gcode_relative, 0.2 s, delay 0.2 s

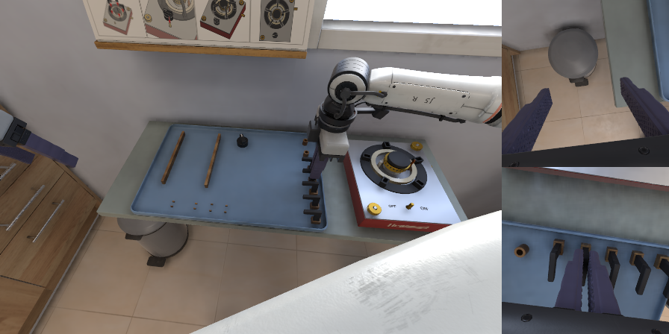R 412 -305 50, 0 0 -100, -90 43 0, 7. L 590 286 144, 28 -13 -95, -44 -90 0, 93. Base. Head -20 52. Camera 141 -26 518, 58 -21 -79, -34 -94 0

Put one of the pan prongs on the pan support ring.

T1 G91 G1 X-2.0 Y-6.8 Z12.7 A0.0 B0.0 C0.5 S4.8
